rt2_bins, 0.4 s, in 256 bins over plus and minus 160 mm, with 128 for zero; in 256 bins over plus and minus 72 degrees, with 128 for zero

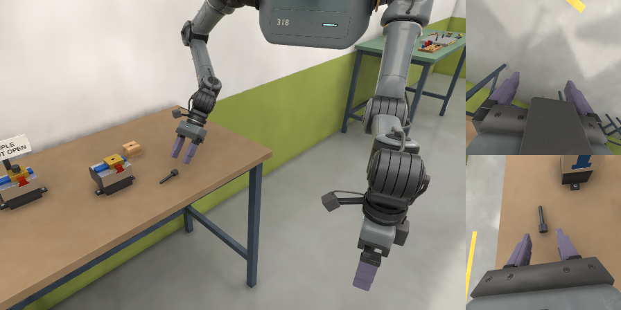R 275 -355 57, 60 -19 -78, -30 -96 0, 50. L 593 243 145, 0 0 -100, 100 -8 0, 94. Base. Camera 1064 158 644, -79 -32 -53, -37 93 -1

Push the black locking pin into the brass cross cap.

0 141 124 107 129 127 128 120 128 128 128 128 128 128 0 128 128 128
